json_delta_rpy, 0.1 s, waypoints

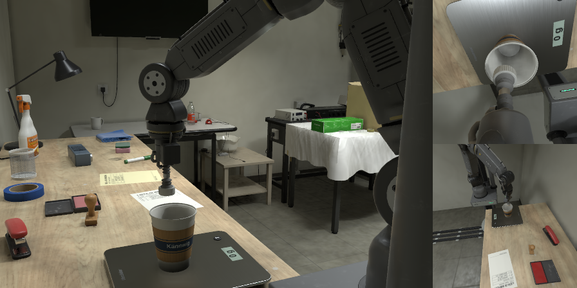R 394 283 174, 1 0 -100, 0 -100 0, 0. Camera -332 482 414, 90 -37 -20, -38 -92 0

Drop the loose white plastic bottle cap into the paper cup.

{"arm": {"position": {"x": -15.4, "y": -6.9, "z": -3.3}, "rotation": {"roll": -0.1, "pitch": 0.3, "yaw": 0.0}}}
